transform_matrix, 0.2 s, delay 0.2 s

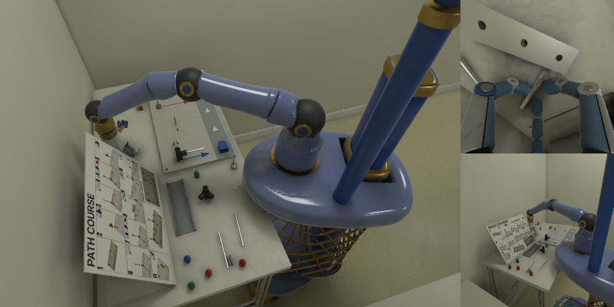R 692 -51 10, -1 -1 -100, -73 68 0, 24, tips 0 -20 133, 17 10 133, -17 10 132. Base. Camera 238 611 868, 4 -64 -77, -100 -5 -1
matrix: -0.683 -0.730 -0.011 0.692 -0.730 0.683 -0.005 -0.051 0.011 0.004 -1.000 0.010; gripper: 0.024; thumb: 0.000 -0.020 0.133; index: 0.017 0.010 0.133; middle: -0.017 0.010 0.132
base: 0.000 0.000 0.000

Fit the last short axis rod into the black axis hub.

matrix: -0.683 -0.730 -0.010 0.693 -0.730 0.684 -0.005 -0.051 0.011 0.003 -1.000 0.000; middle: -0.017 0.010 0.133
